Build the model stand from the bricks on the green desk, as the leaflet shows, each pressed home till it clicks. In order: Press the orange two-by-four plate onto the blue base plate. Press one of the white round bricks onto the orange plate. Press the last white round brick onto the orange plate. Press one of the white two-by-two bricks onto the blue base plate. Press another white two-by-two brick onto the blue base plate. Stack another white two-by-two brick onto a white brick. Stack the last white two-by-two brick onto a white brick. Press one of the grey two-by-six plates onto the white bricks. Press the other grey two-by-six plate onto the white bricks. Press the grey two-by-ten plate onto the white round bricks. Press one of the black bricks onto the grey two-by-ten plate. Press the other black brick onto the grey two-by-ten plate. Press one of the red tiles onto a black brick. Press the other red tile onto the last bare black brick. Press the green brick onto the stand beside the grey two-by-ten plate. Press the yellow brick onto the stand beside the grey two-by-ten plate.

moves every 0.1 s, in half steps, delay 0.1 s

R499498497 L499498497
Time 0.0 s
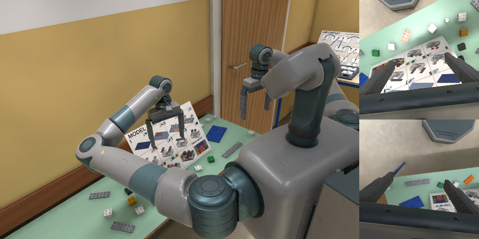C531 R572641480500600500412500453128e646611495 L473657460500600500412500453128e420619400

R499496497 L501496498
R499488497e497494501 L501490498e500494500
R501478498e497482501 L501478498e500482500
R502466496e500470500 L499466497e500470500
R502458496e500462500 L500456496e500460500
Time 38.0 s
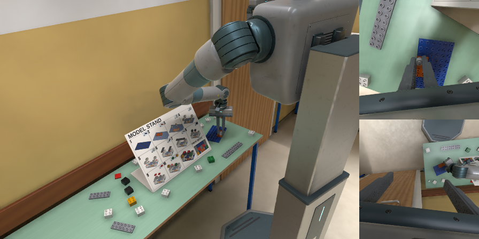C531 R595576565500600500413500451128e669545582 L543707540500600500402500521014e481613487

L497498497
hold
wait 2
L501498498
L503498499e508506502
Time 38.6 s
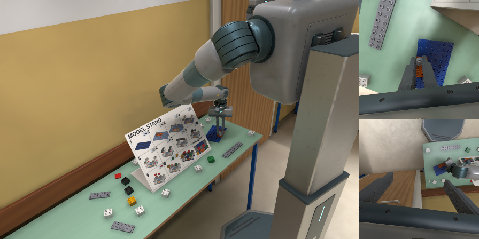C531 R595576565500600500413500451128e669545582 L543707539500600500402500521014e481613487

L503500499e508506502
L503502499e508506502
L500504500e508504502
L500504500
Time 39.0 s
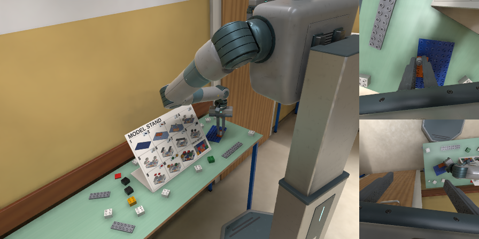C531 R595576565500600500413500451128e669545582 L543707540500600500402500521014e482614486

L500504500
L501506498
L499510497
L500514496
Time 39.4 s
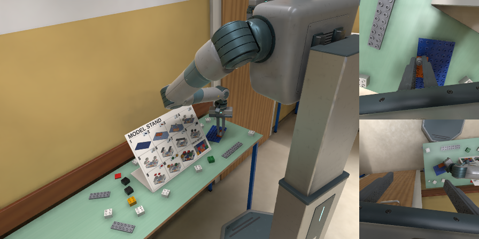C531 R595576565500600500413500451128e669545582 L543708540500600500402500520014e482614486

L498514495
hold
L500506496
L499502497
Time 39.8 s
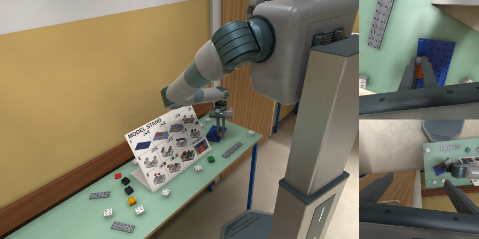C531 R595576565500600500413500451128e669545582 L543709540500600500402500521014e483615486

hold
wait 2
L499498497
hold
hold
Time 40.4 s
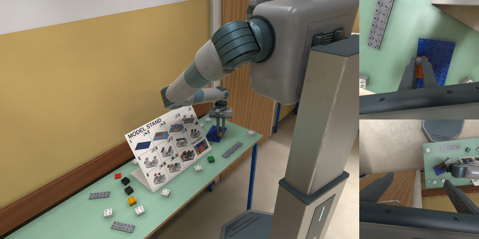C531 R595576565500600500413500451128e669545582 L543709540500600500402500521014e483615486

hold
R480500504500500500460e488490503 L499498497500500500515
R462506515500500500460e478480505 L499494497500500500509
R438532529500498500460e472474507 L499472497
R423560537502496501460e464474507 L498442495
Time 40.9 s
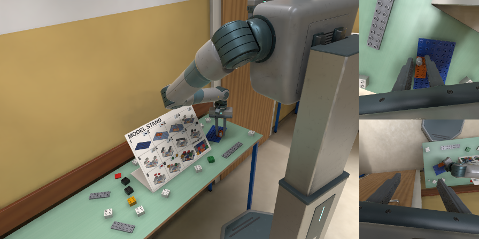C531 R593577566500600499413500451088e668544582 L543709540500600500402500521024e483615486

R415584540502494501463e461476508 L491408482
R417594541502494501500e453502511 L480388467
R423598537502492501500e446530512 L463386446
R428602533501490503500e444550512 L451392433e450464484
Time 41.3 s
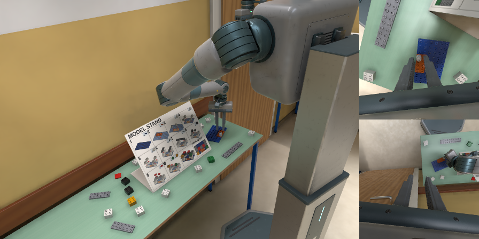C531 R579589574501600499414500448030e661540584 L542696538500600501402500521023e476609486

R430608527501490503500 L442406420e419456456
R432612524501490503500 L436416413e415454445
R437614522502490501500 L429426406498500499500e412452433
R443614524504488502500 L427434400
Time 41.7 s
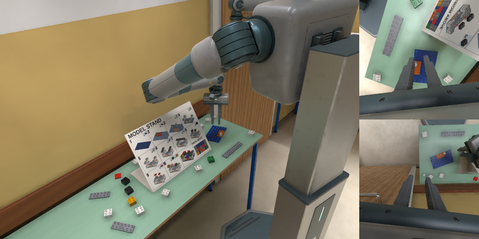C531 R567608580501600499417500444030e651548586 L533679526500600501402500521023e462602479

R449616525504488502500 L423442394
R453616525501490503500 L421446389
R457616522501490503500e456578491 L422456387
R458614520502490501500 L423468390
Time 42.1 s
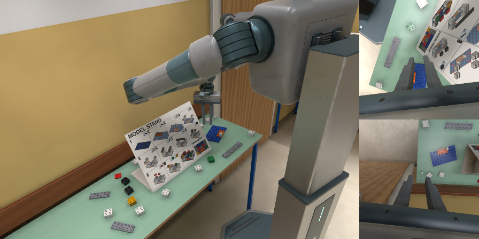C531 R558628584501600499421500438030e643559586 L520668509500600501402500521023e448594464

R459618521502490501500 L434488405
R461620522502490501500 L448506423
R464626521501490503500 L470512451
R467628518501488503500
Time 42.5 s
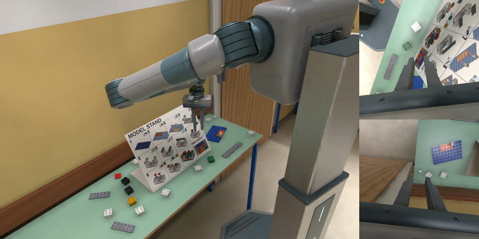C531 R550648588501600499425500434030e635572584 L507665492500600501402500521023e438588445

R472630513501488503500e454564476
R477630511504490502500e454562475
R481630509504492502500e456564471
R484628506504492502500e456568466
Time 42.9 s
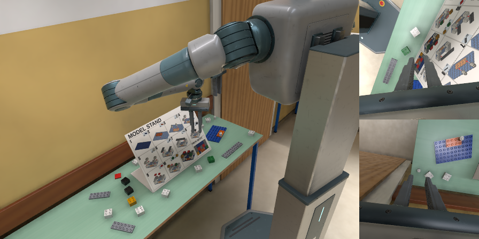C531 R545670591501600499430500429030e627583580 L506666490500600500402500521023e437588442

R487630505501494503500e456568462
R491628505501496503500
R495614502
R497594497502498501500
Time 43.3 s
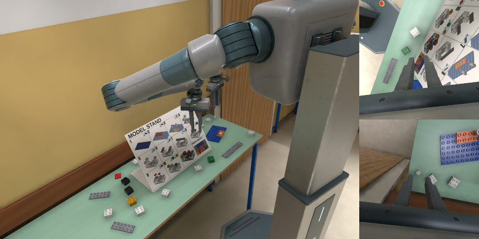C531 R542693593500600499432500426030e619594574 L506666489500600500402500521023e437588442

R499558497
hold
hold
hold
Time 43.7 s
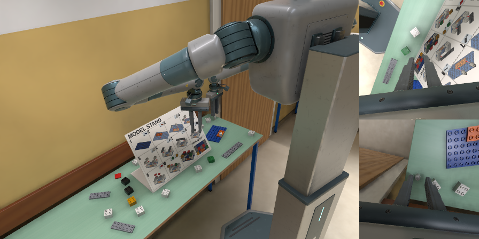C531 R541705593500600500433500426030e615601569 L506666489500600500402500521023e437588442

hold
hold
R503498497 L503498499
L504498500
hold
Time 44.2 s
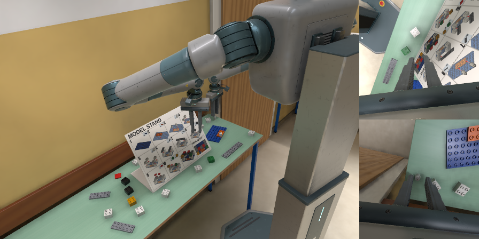C531 R542705593500600500433500426030e615601569 L506666489500600500402500521023e437588442

R503496497
hold
hold
hold
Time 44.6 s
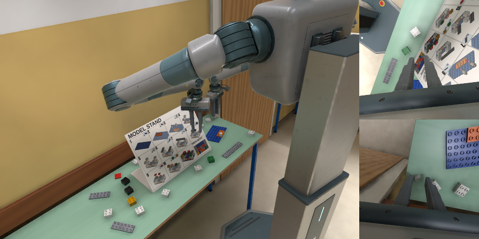C531 R542705593500600500433500426030e616601570 L506666490500600500402500521023e437588442

R503508503
R503516508
R503526508
R502526505
R503524503
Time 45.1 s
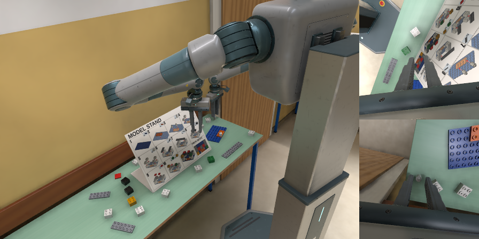C531 R542708594500600500433500426030e614602568 L506666490500600500402500521023e437588442

R502518501
R503514499
R503510499
R503504499
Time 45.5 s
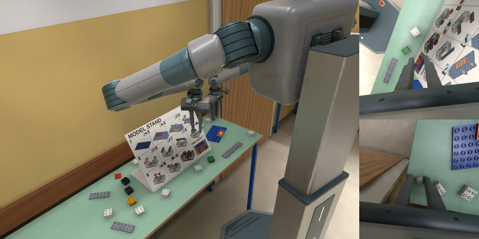C531 R542712594500600500433500426030e612604567 L506666490500600500402500521023e437588442

R503500499
hold
R503498499500500500470
hold
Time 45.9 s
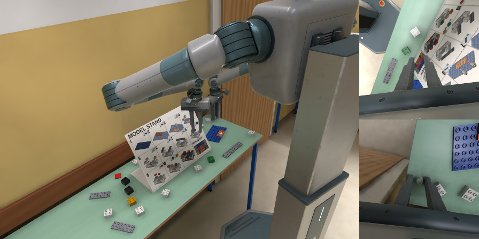C531 R542713594500600500433500426030e612604566 L506666490500600500402500521023e437588442

hold
hold
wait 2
R501476487
R501458474e519478520
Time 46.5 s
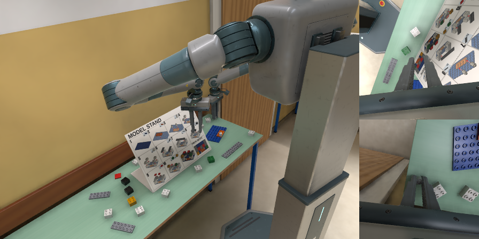C531 R542713594500600500433500426014e612604566 L506666490500600500402500521023e437588442

R506448443
R511454410 L503498499
R513466387
R511476377
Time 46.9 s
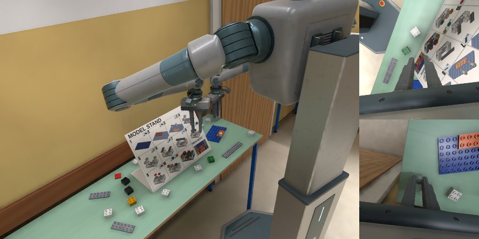C531 R543705584500600501433500426014e618601570 L506666490500600500402500521023e437588442

R511488371e516512494
R511496371
R512510384
R511524406
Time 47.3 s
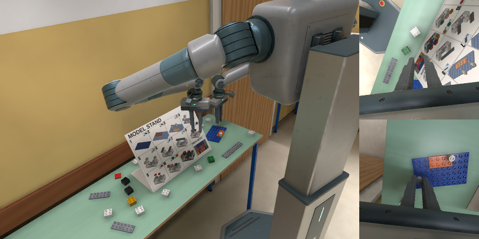C531 R544703562500600501433500426014e623603570 L506666490500600500402500521023e437588442

R508524444
R505520474
R503512495
R503508499
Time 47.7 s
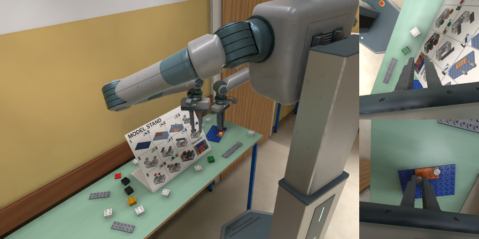C531 R545707553500600500433500426014e623607567 L506666490500600500402500521023e437588442

hold
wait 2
R502500501
R504502502
hold
